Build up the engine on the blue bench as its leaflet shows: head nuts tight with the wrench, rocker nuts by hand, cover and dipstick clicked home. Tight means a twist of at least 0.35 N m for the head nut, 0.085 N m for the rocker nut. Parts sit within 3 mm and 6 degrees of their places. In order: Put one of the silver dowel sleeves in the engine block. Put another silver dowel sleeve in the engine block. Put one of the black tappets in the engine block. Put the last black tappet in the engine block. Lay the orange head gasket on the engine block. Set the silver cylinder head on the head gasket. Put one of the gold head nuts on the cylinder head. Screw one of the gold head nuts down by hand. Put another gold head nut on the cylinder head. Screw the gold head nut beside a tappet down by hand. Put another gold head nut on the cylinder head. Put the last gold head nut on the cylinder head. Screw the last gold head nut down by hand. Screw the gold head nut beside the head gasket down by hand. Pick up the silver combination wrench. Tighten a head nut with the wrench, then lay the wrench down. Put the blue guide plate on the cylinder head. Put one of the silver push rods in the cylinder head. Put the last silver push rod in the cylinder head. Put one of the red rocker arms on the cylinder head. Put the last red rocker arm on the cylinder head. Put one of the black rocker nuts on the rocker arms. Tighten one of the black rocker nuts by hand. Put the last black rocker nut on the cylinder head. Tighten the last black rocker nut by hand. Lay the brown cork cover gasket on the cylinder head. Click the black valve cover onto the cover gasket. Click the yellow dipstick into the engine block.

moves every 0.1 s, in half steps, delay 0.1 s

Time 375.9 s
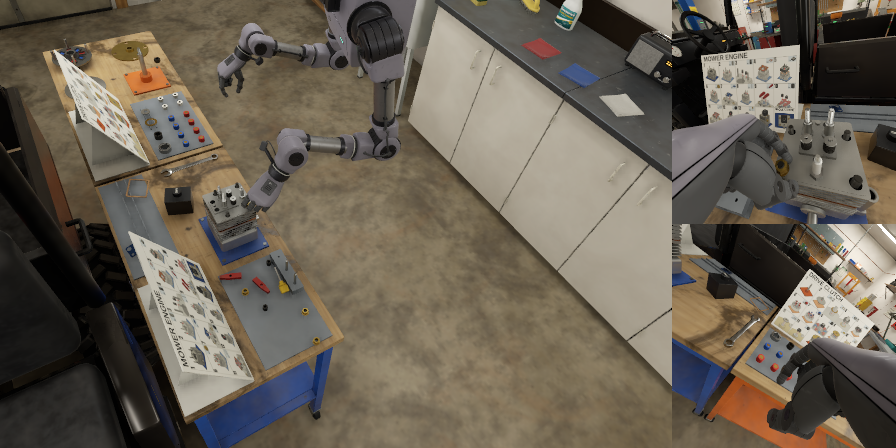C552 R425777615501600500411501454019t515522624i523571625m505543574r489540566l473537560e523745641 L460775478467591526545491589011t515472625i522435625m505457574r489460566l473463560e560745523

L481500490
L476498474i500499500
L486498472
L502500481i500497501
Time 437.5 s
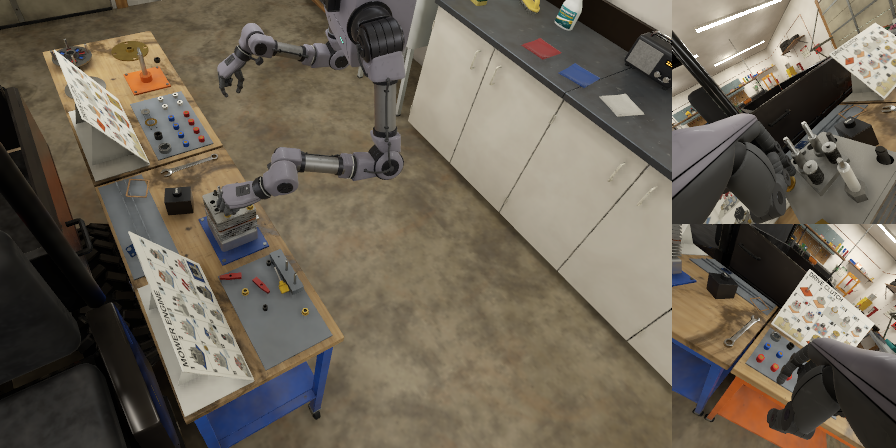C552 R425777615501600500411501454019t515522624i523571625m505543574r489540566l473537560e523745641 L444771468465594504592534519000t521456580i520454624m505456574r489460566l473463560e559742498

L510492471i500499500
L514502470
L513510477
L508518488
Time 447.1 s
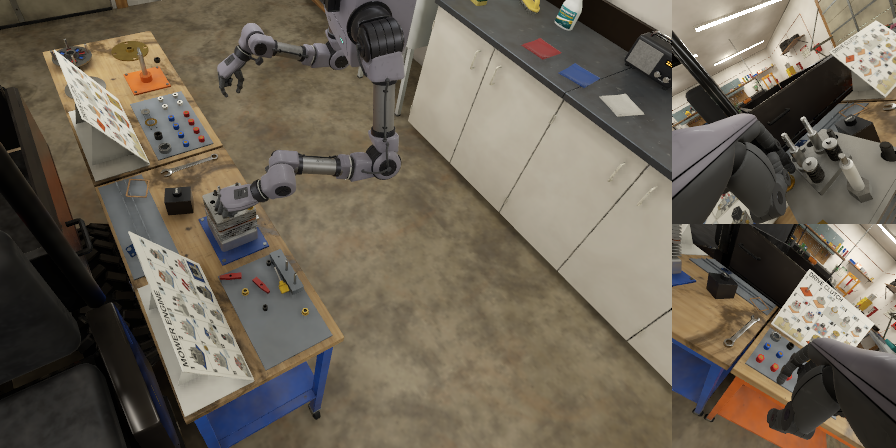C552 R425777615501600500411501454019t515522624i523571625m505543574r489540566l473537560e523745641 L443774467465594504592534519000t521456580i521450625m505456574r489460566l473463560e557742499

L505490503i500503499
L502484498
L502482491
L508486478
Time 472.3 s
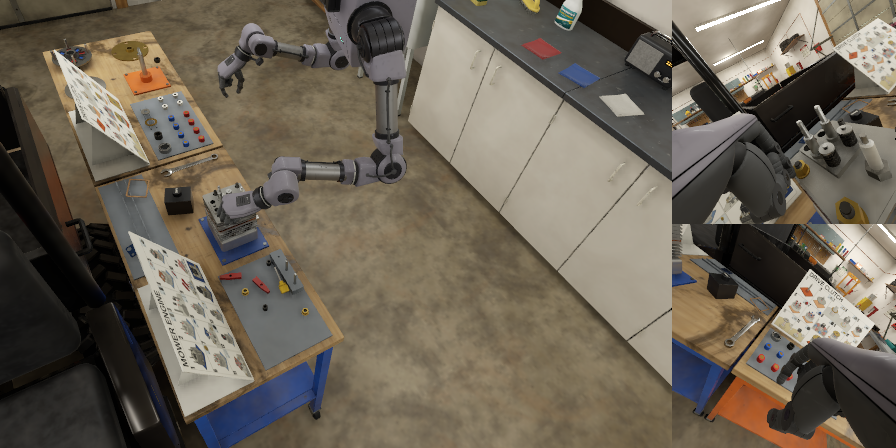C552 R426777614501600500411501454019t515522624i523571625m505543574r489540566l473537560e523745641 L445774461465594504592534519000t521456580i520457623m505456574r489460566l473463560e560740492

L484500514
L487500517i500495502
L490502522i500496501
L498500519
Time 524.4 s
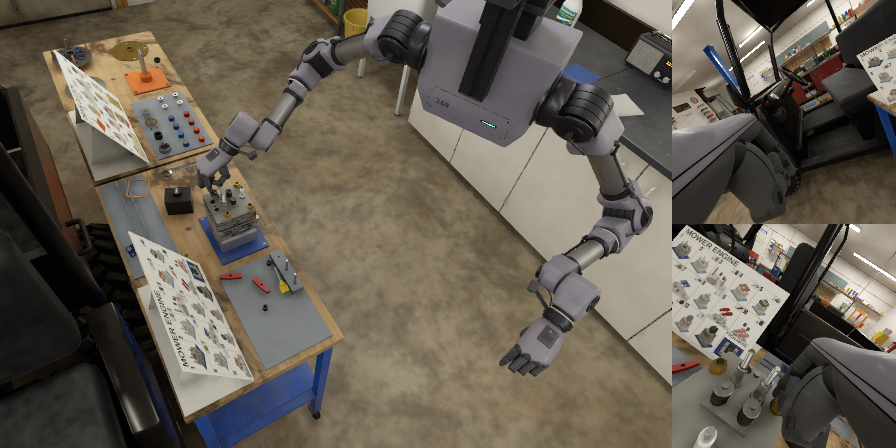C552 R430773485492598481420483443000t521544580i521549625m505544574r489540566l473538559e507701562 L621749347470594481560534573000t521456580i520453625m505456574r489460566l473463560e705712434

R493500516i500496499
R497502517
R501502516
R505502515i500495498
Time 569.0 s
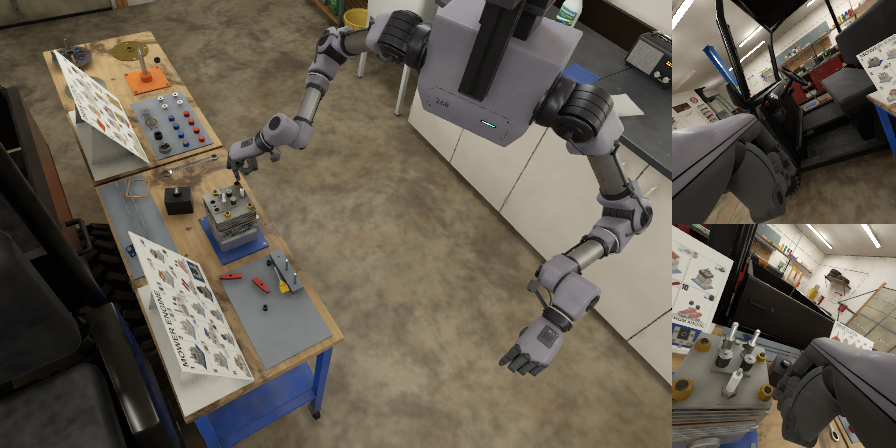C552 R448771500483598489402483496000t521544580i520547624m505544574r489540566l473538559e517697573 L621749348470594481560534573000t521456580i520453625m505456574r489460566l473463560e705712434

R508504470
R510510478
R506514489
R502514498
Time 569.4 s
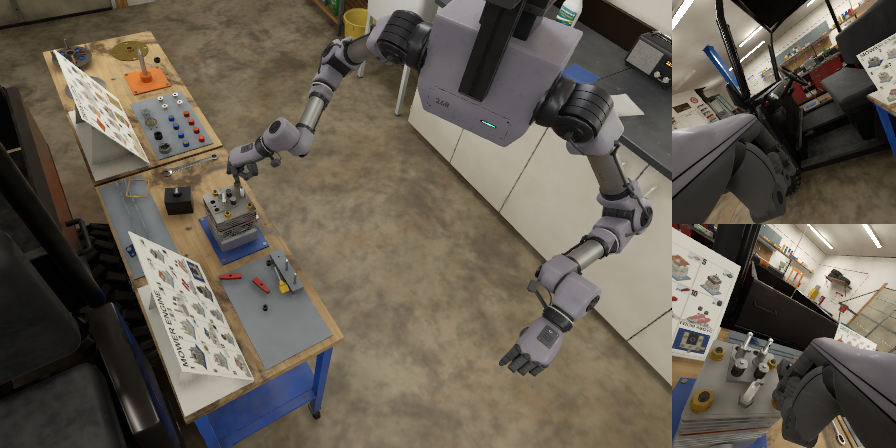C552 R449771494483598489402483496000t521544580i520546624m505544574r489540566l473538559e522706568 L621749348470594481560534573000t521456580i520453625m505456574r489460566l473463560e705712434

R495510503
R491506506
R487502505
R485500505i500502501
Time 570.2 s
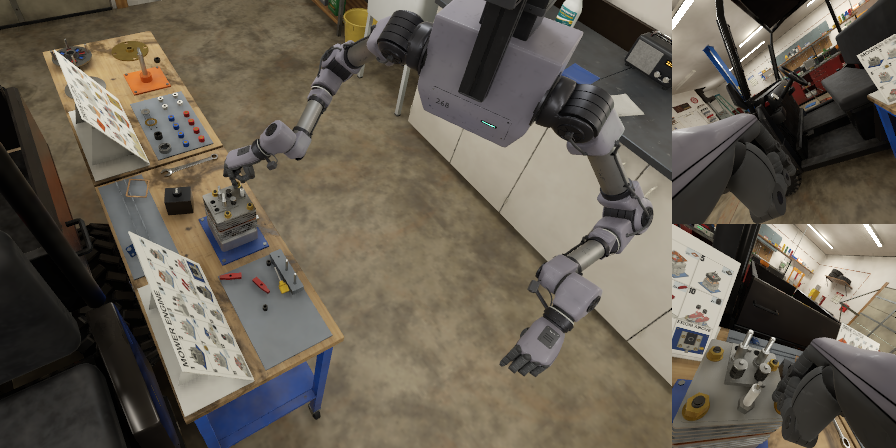C552 R445773494483598488402483496000t521544580i520546624m505544574r489540566l473538559e521706567 L621749347470594481560534573000t521456580i520453625m505456574r489460566l473463560e705712434

R498502521
R504502518i500498499
R510502516
R511502514i500498500
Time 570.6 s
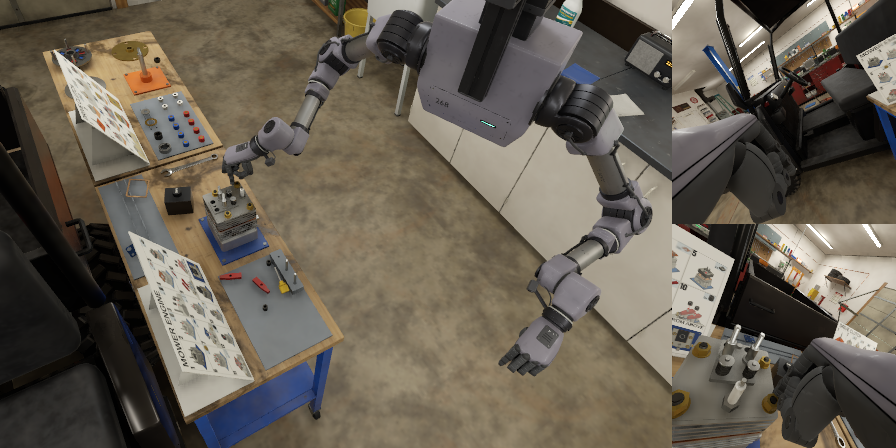C552 R444773498483598489402483496000t521544580i521549625m505544574r489540566l473538559e519703570 L620749348470594481560534573000t521456580i520453625m505456574r489460566l473463560e705712434

R517500511
R518500508
R515500505i500498499
R511500504
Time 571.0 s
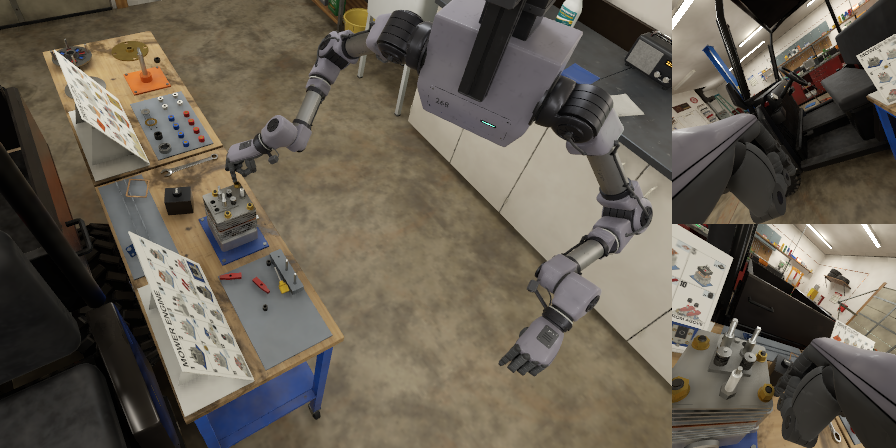C552 R447773501483598489402483496000t521544580i521551626m505544574r489540566l473538559e519700572 L620749348470594481560534573000t521456580i520453625m505456574r489460566l473463560e705712434

R505500505i500499500
R502500508i500497499
Ri500497499
Ri500499500
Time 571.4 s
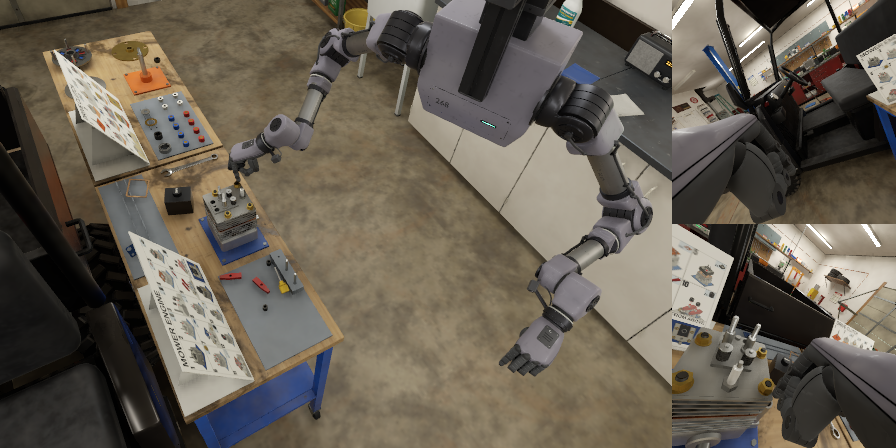C552 R448773502483598489402483496000t521544580i520548625m505544574r489540566l473538559e519698573 L621749348470594481560534573000t521456580i520453625m505456574r489460566l473463560e705712434

Ri500500501
hold
R500498500
R497494497
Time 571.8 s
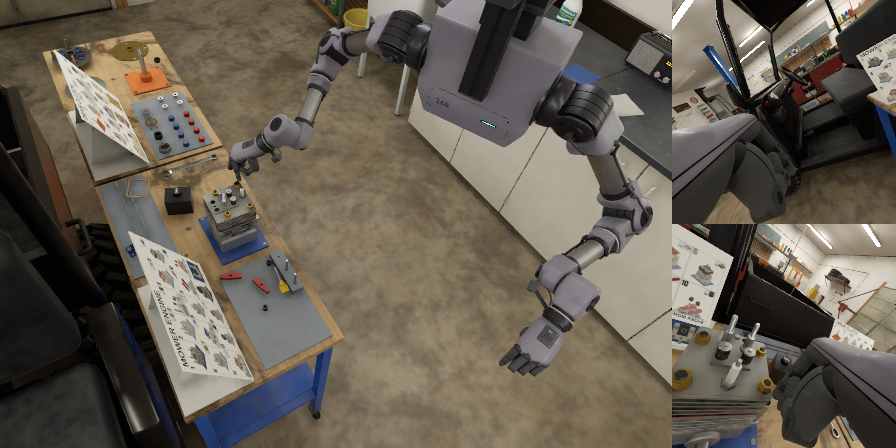C552 R448774502483598489402483496000t521544580i520547624m505544574r489540566l473538559e519698573 L621749348470594481560534573000t521456580i520453625m505456574r489460566l473463560e705712434

R496490493
R495486487
R496486482
R499490476
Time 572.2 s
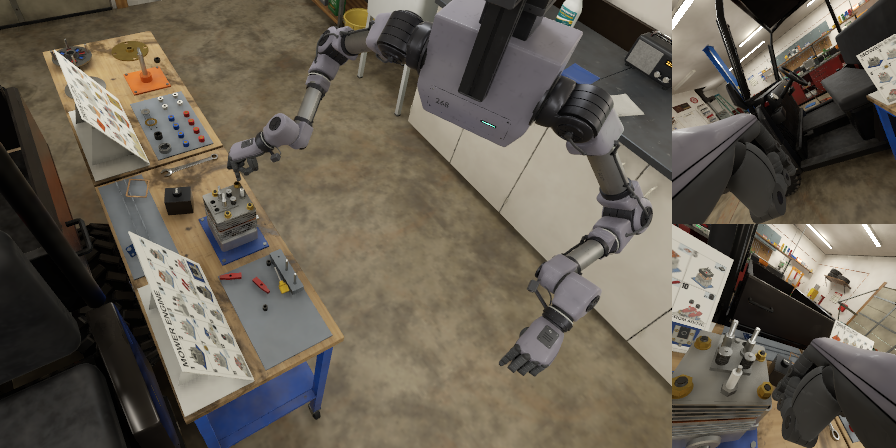C552 R448772501483598489402483496000t521544580i520546624m505544574r489540566l473538559e517697573 L621749348470594481560534573000t521456580i520453625m505456574r489460566l473463560e705712434

R504494469
R508502470
R508510478
R506516489
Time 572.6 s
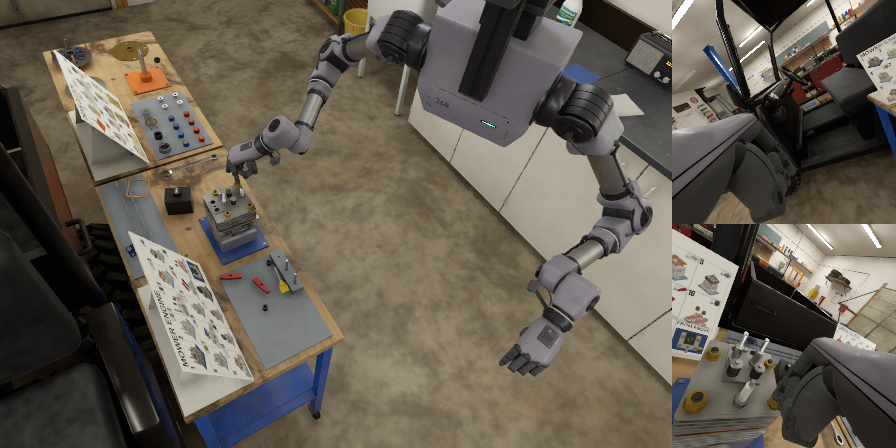C552 R448770495483598489402483496000t521544580i520546624m505544574r489540566l473538559e520703570 L621749348470594481560534573000t521456580i520453625m505456574r489460566l473463560e705712434

R502516498
R497510503
R491502506
R487500507i500502501
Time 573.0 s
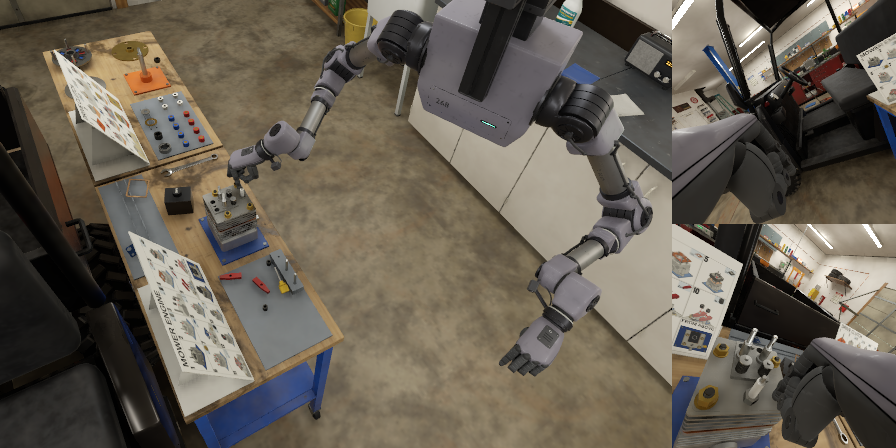C552 R449773494483598489402483496000t521544580i520545624m505544574r489540566l473538559e523708567 L621749348470594481560534573000t521456580i520453625m505456574r489460566l473463560e705712434

R481500508
R480500510
R481500516
R488502519i500506502
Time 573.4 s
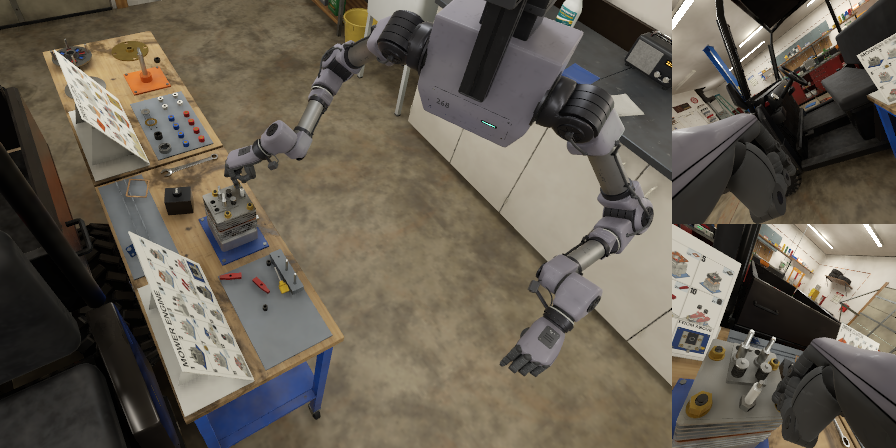C552 R446773494483598488402483496000t521544580i520544623m505544574r489540566l473538559e521707567 L621749347470594481560534573000t521456580i520453625m505456574r489460566l473463560e705712434

R492504522i500505502
R498502521
R504500518i500498499
R507500515i500497499
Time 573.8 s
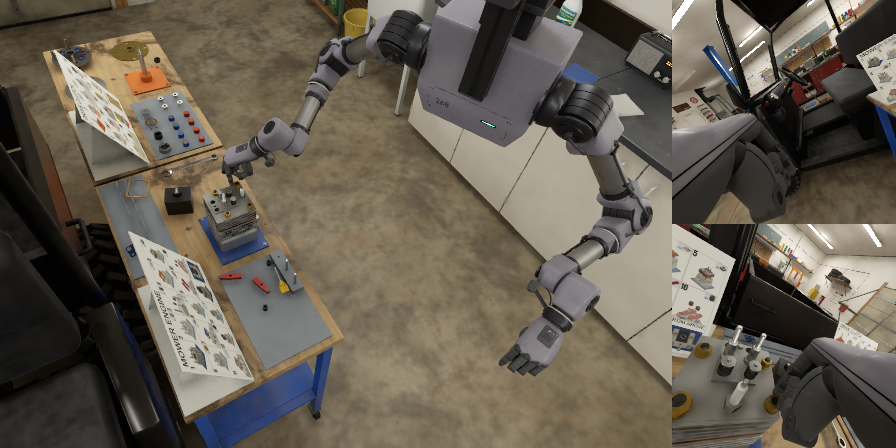C552 R444774498483598489402483496000t521544580i521551626m505544574r489540566l473538559e519703569 L620749348470594481560534573000t521456580i520453625m505456574r489460566l473463560e705712434

R509500512i500495498
R512500510i500496499
R515500505i500495498
R513496503
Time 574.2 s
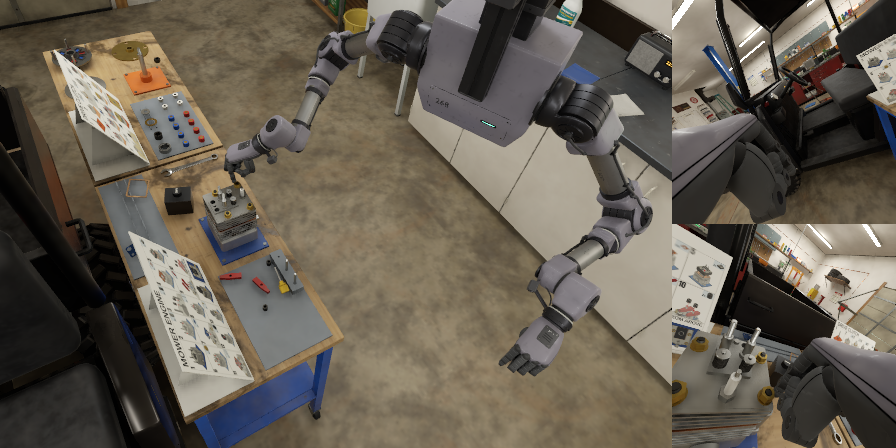C552 R446773500483598489402483496000t521544580i521549625m505544574r489540566l473538559e518700572 L620749348470594481560534573000t521456580i520453625m505456574r489460566l473463560e705712434

R509490502i500497499
R501484496i500501500
R497486488i500501500
R499490476i500498499
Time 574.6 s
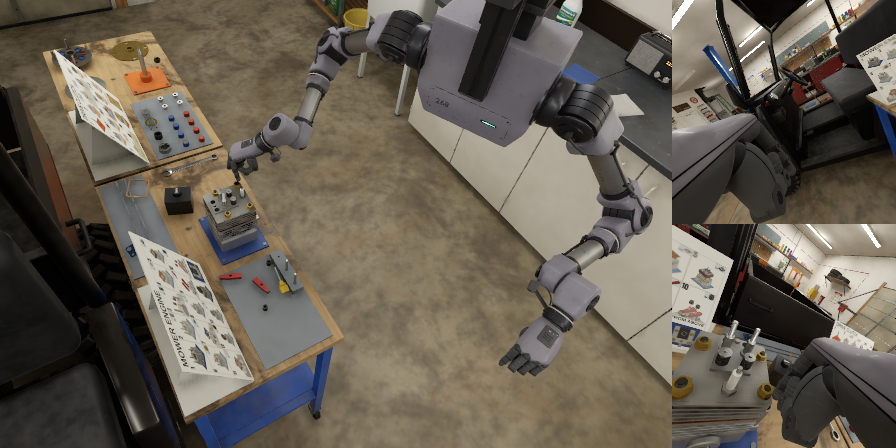C552 R448772501483598489402483496000t521544580i520547624m505544574r489540566l473538559e517697573 L621749348470594481560534573000t521456580i520453625m505456574r489460566l473463560e705712434

R503494467
R508504470
R510510478i500499500
R506516491
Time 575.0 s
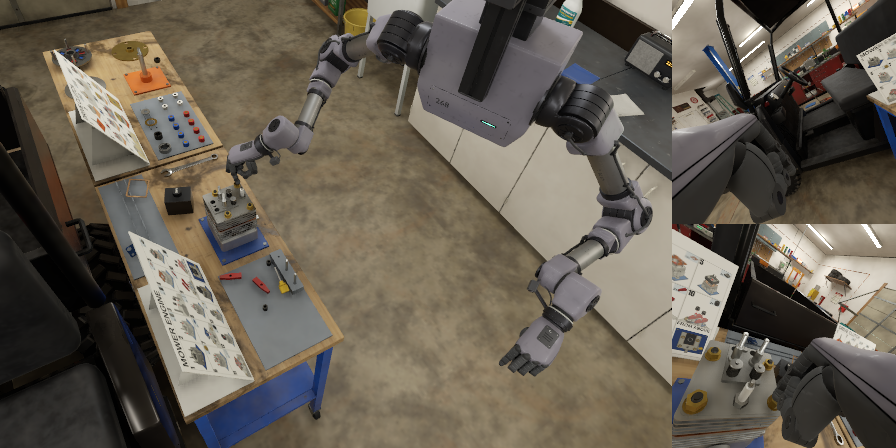C552 R448770495483598489402483496000t521544580i520545623m505544574r489540566l473538559e520703570 L621749348470594481560534573000t521456580i520453625m505456574r489460566l473463560e705712434

R500516498i500501501
R495510503i500502501
R493504504
R489500504
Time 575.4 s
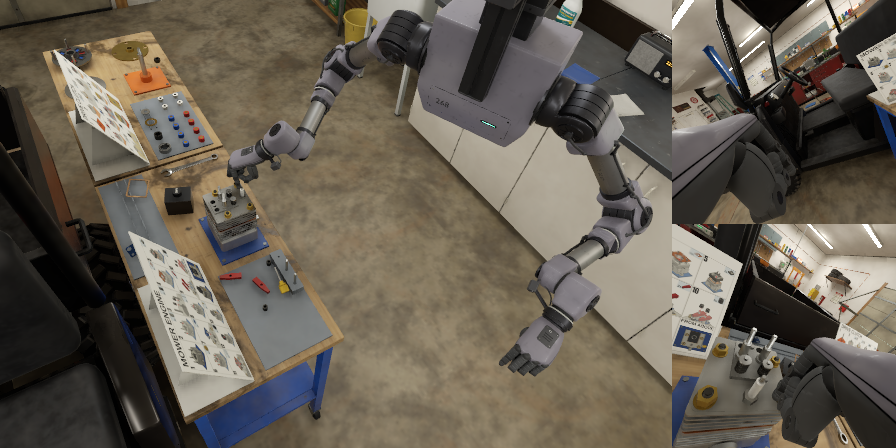C552 R448773494483598489402483496000t521544580i520546624m505544574r489540566l473538559e523708567 L621749348470594481560534573000t521456580i520453625m505456574r489460566l473463560e705712434

R485500505i500502501
R481500508i500503501
R483500514i500505502
R486500519i500504502
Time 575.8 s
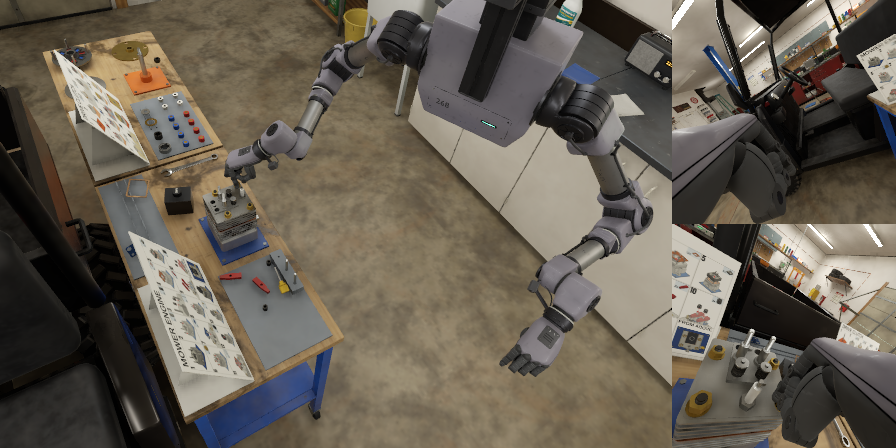C552 R446773494483598488402483496000t521544580i520544623m505544574r489540566l473538559e522707567 L621749347470594481560534573000t521456580i520453625m505456574r489460566l473463560e705712434

R490500522i500504501
R498502521
R504502518i500497499
R507500515i500498500
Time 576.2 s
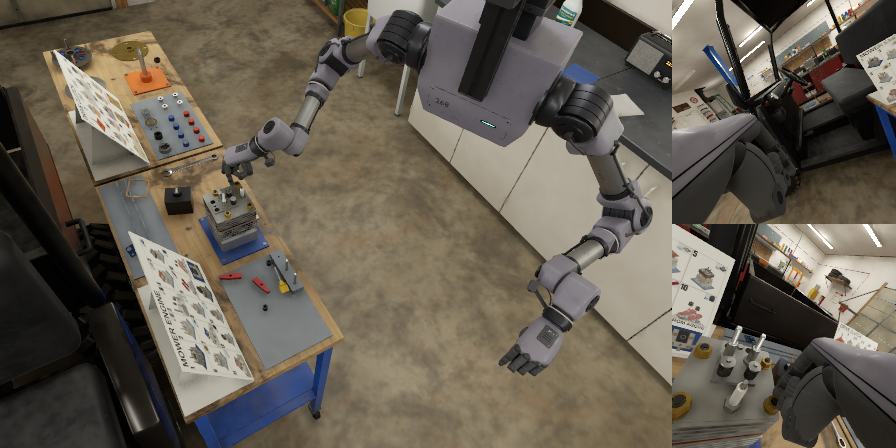C552 R444773497483598489402483496000t521544580i521550625m505544574r489540566l473538559e519703569 L620749348470594481560534573000t521456580i520453625m505456574r489460566l473463560e705712434

R509500512
R514500509i500496499
R516500507
R513496503i500497499
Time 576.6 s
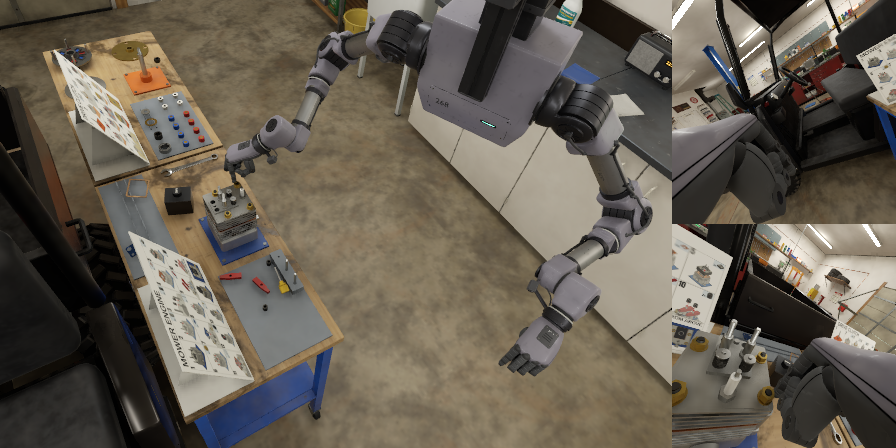C552 R446773500483598489402483496000t521544580i521549625m505544574r489540566l473538559e519700572 L620749348470594481560534573000t521456580i520453625m505456574r489460566l473463560e705712434

R509490502
R503486495
R497486486
R498488474
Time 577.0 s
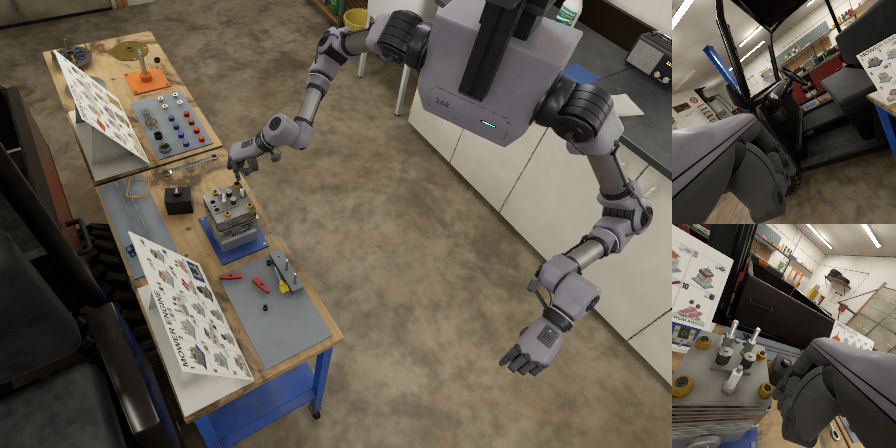C552 R448772501483598489402483496000t521544580i520546624m505544574r489540566l473538559e518697573 L621749348470594481560534573000t521456580i520453625m505456574r489460566l473463560e705712434

R503492465
R508502472i500501500
R508510480
R504516489
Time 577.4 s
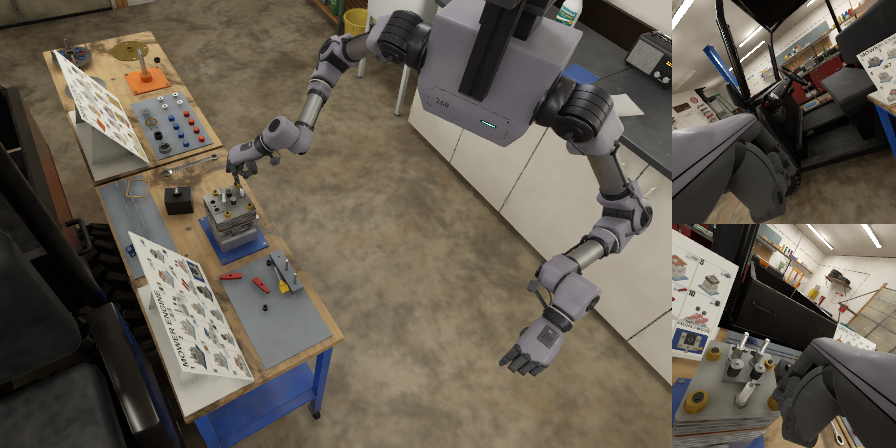C552 R448770495483598489402483496000t521544580i520546624m505544574r489540566l473538559e520703570 L621749348470594481560534573000t521456580i520453625m505456574r489460566l473463560e705712434

R501516496
R497510503i500502501
R493504506
R487502505
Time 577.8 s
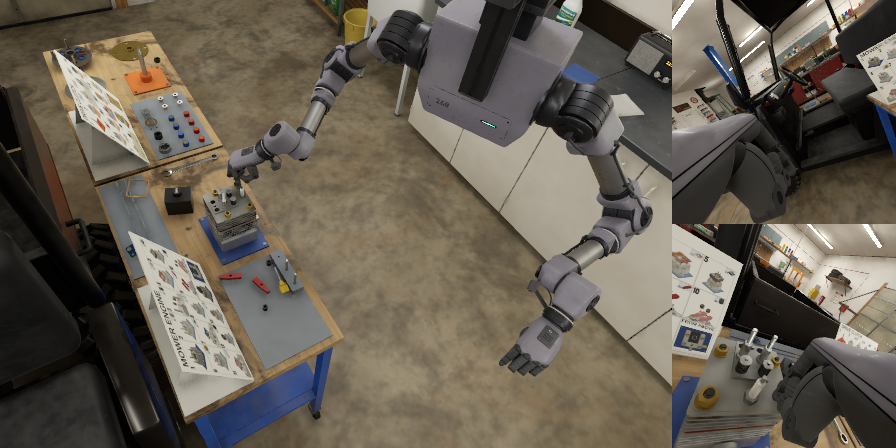C552 R449773494483598489402483496000t521544580i520545624m505544574r489540566l473538559e523708567 L621749348470594481560534573000t521456580i520453625m505456574r489460566l473463560e705712434

R484502503
R483500508i500503501
R484500514i500505502
R486500519
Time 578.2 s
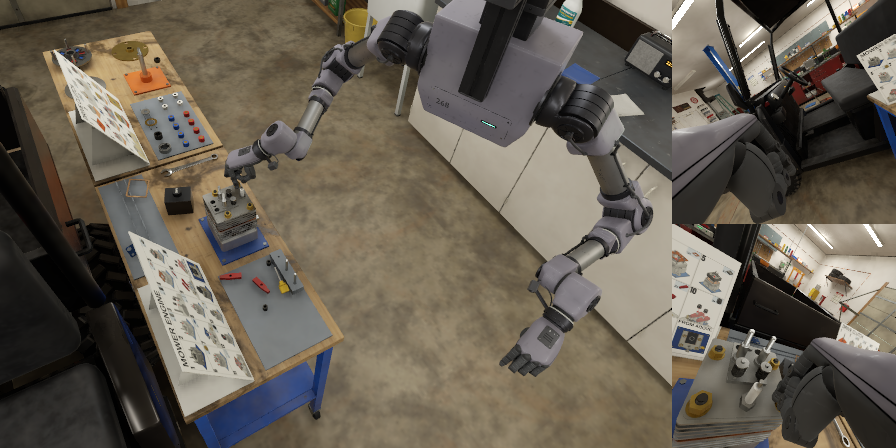C552 R446773494483598488402483496000t521544580i520544623m505544574r489540566l473538559e522707567 L621749347470594481560534573000t521456580i520453625m505456574r489460566l473463560e705712434

R490502522i500504501
R498502521
R504502518i500499500
R507500515
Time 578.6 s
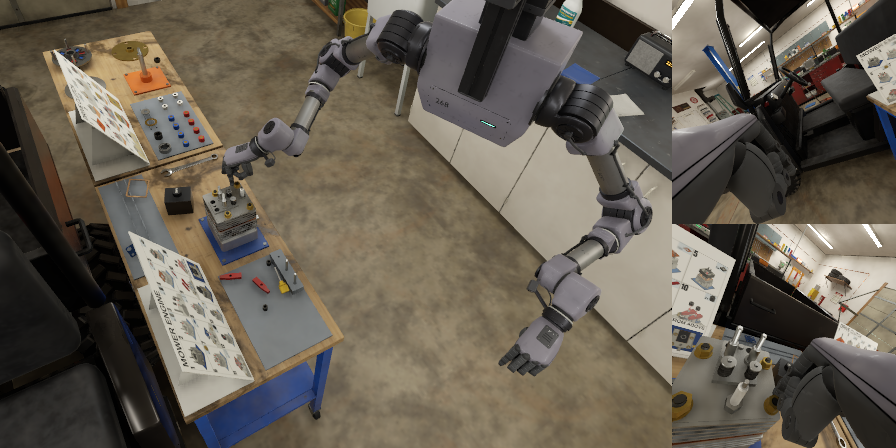C552 R444773497483598489402483496000t521544580i521550625m505544574r489540566l473538559e519704569 L620749348470594481560534573000t521456580i520453625m505456574r489460566l473463560e705712434

R511500514i500499500
R514500509i500497499
R516500507
R511500502i500495498
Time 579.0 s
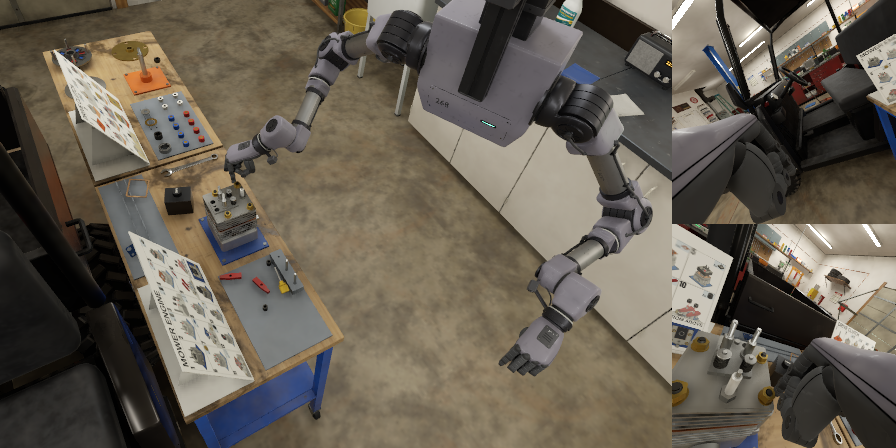C552 R446774500483598489402483496000t521544580i521551626m505544574r489540566l473538559e519700571 L620749348470594481560534573000t521456580i520453625m505456574r489460566l473463560e705712434

hold
hold
R504494499i500500501
R504490501i500501500
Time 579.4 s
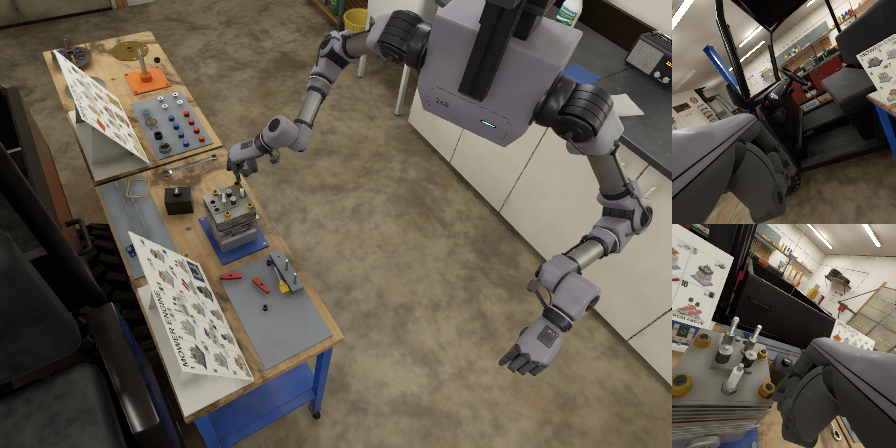C552 R447774501483598489402483496000t521543580i520544623m505544574r489540566l473538559e519700572 L621749348470594481560534573000t521456580i520453625m505456574r489460566l473463560e705712434

R499486496
R497486488i500501501
R499488476i500503502
R504494469i500502501
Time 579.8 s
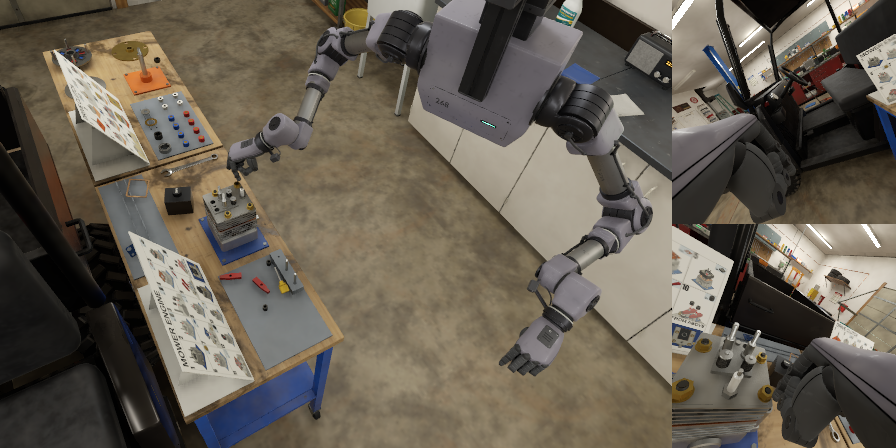C552 R448771500483598489402483496000t521544580i520545623m505544574r489540566l473538559e517697573 L621749348470594481560534573000t521456580i520453625m505456574r489460566l473463560e705712434

R506502470
R508510478
R504516489
R502518498
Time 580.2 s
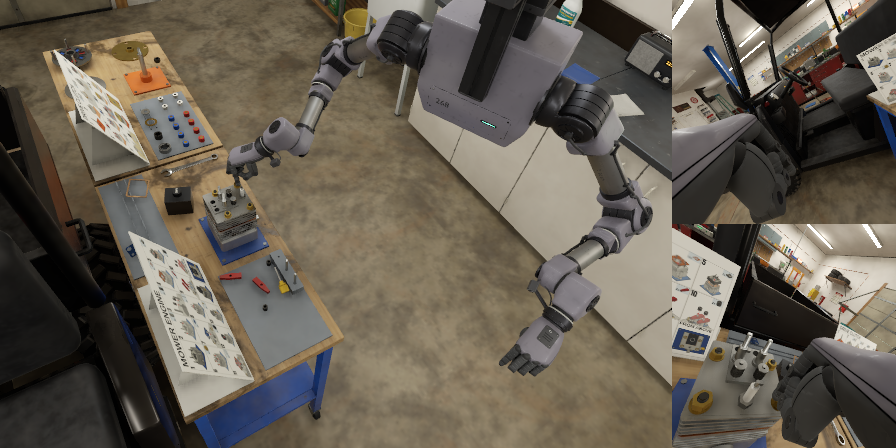C552 R448771494483598489402483496000t521544580i520546624m505544574r489540566l473538559e522705568 L621749348470594481560534573000t521456580i520453625m505456574r489460566l473463560e705712434

R497512503
R493504506
R487500505
R485500505
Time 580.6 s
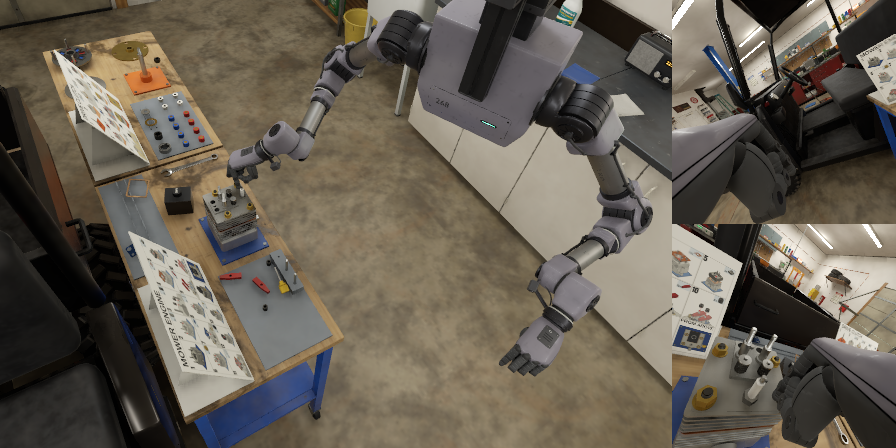C552 R448774494483598489402483496000t521544580i520545624m505544574r489540566l473538559e523708567 L621749348470594481560534573000t521456580i520453625m505456574r489460566l473463560e705712434

R481500508
R483500514i500503501
R486500519
R492502522i500503501
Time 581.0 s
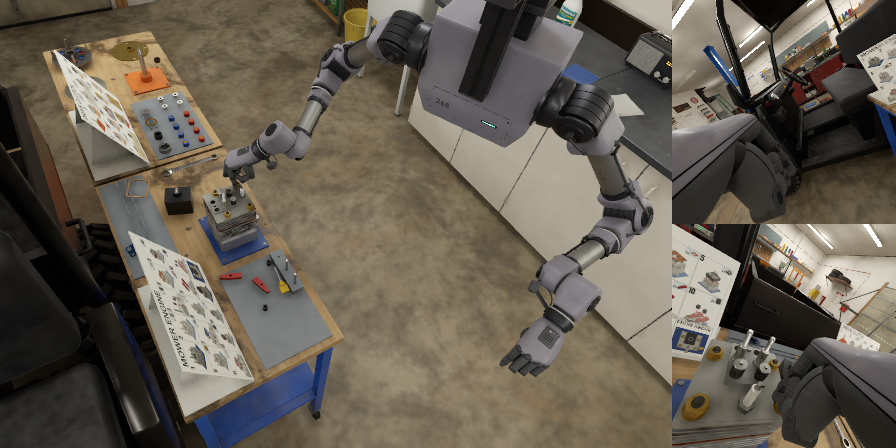C552 R445773494483598488402483496000t521544580i520545624m505544574r489540566l473538559e521707567 L621749347470594481560534573000t521456580i520453625m505456574r489460566l473463560e705712434

R499502523i500503501
R505502522i500502501
R508502519
R511500514i500498499
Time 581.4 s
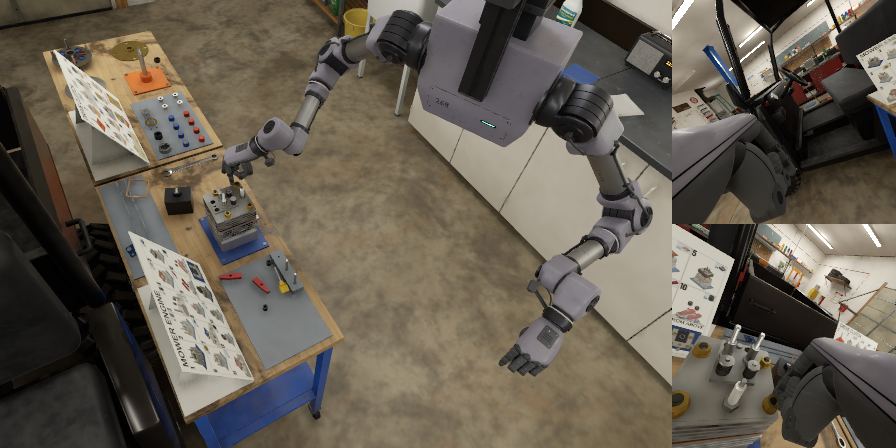C552 R444774498483598489402483496000t521544580i521550626m505544574r489540566l473538559e519703569 L620749348470594481560534573000t521456580i520453625m505456574r489460566l473463560e705712434

R514500509
R515500505i500499500
R513496505i499493498
R511492502i500494498
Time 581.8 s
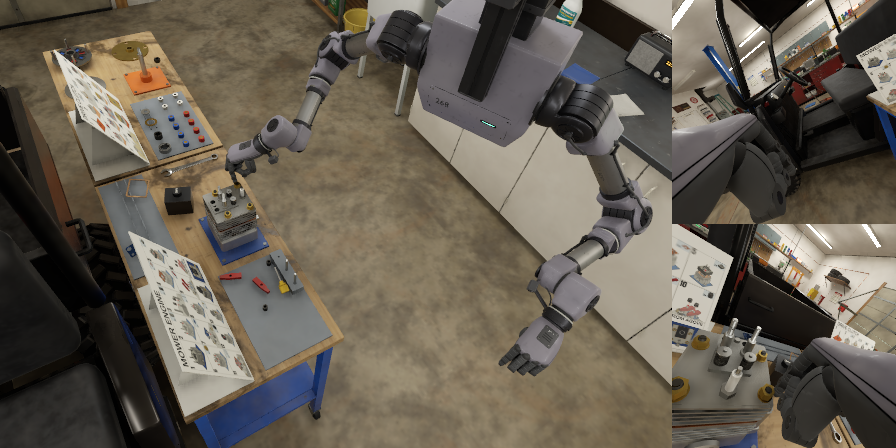C552 R446774500483598489402482496000t521544580i521552626m505544574r489540566l473538559e519700572 L620749348470594481560534573000t521456580i520453625m505456574r489460566l473463560e705712434

R503486495
R497484486
R497486476i500501501
R503492467i500501501
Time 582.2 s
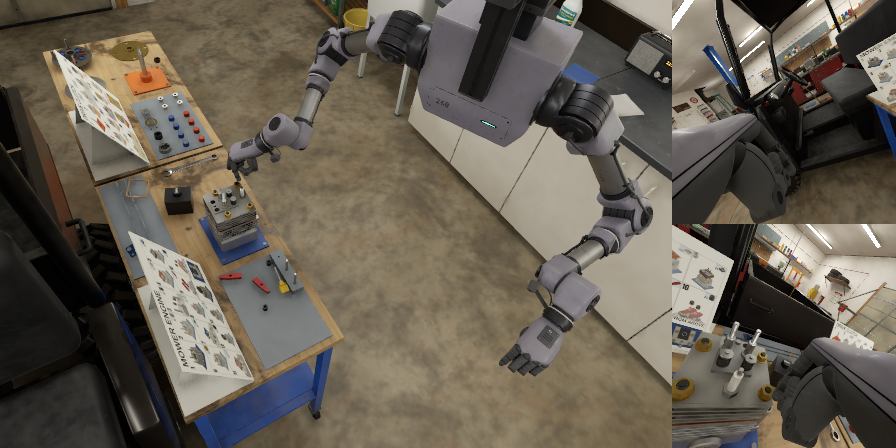C552 R448771500483598489402483496000t521544580i520545624m505544574r489540566l473538559e517698573 L621749348470594481560534573000t521456580i520453625m505456574r489460566l473463560e705712434

R508504470i500501500
R508512480
R504516491
R502516498
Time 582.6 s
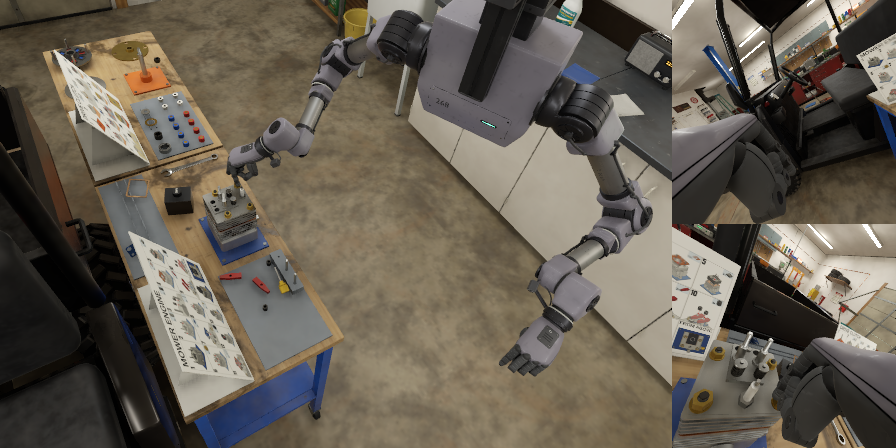C552 R449771494483598489402483496000t521544580i520547624m505544574r489540566l473538559e522706568 L621749348470594481560534573000t521456580i520453625m505456574r489460566l473463560e705712434

R497510503
R493504506i500504502
R487502505i500504502
R483502506i500503502
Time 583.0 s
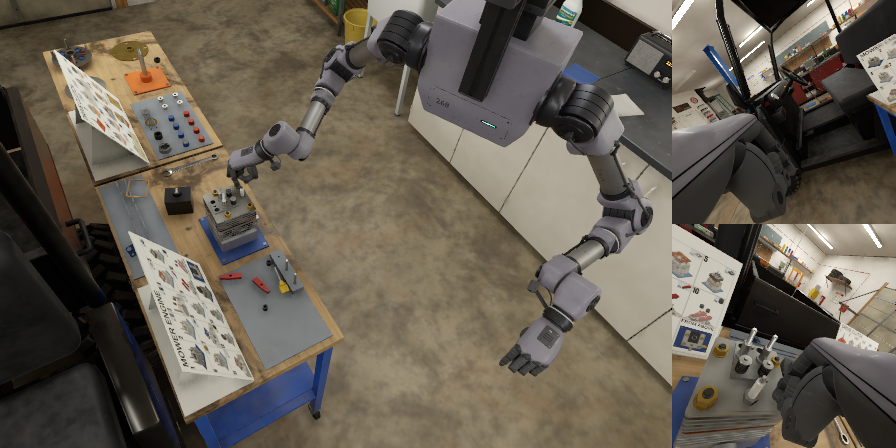C552 R448773494483598488402483496000t521544580i520545623m505544574r489540566l473538559e523708567 L621749347470594481560534573000t521456580i520453625m505456574r489460566l473463560e705712434

R482502510i500502501
R483500514
R488500519i500503501
R492502522
